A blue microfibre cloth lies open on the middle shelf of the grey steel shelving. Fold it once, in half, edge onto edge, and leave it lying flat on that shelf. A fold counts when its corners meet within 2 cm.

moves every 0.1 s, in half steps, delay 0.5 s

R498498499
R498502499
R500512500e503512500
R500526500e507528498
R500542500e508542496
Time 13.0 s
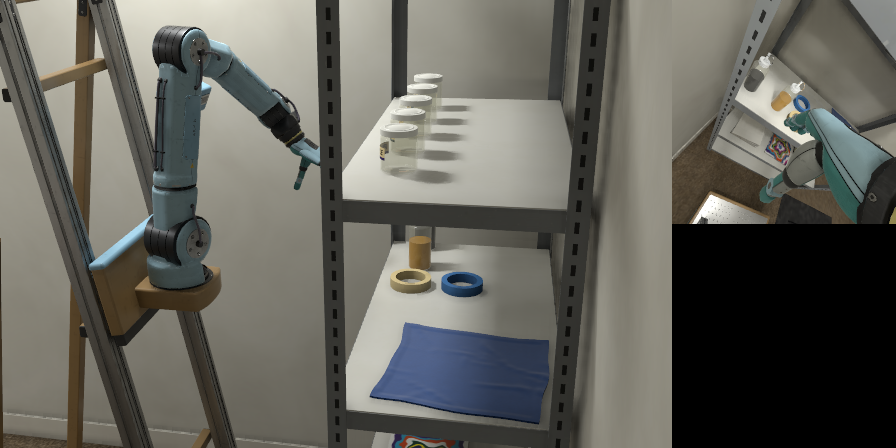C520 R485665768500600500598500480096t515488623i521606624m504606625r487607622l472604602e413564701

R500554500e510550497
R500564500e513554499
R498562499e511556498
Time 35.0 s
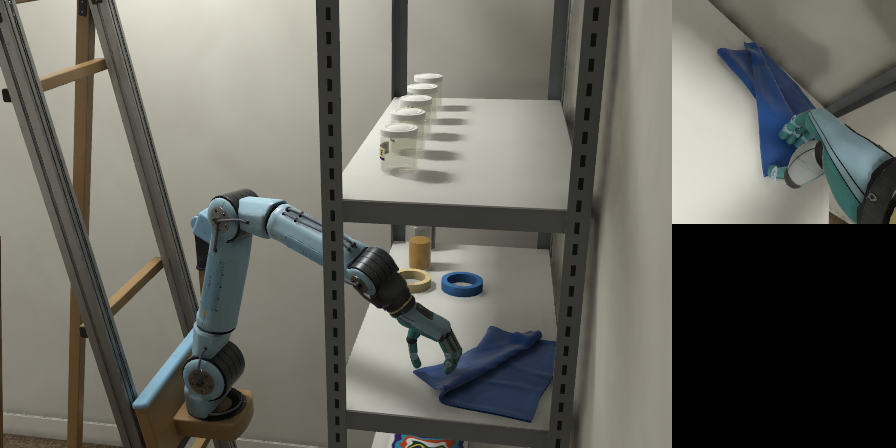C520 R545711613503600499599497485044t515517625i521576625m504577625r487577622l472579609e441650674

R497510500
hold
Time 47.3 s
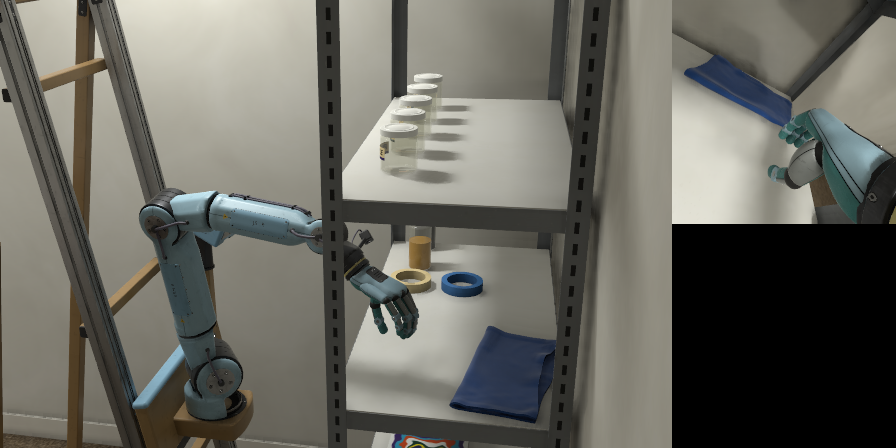C520 R527694619517598489583479448044t515517624i521576626m504576626r488576621l473579609e404650671

done
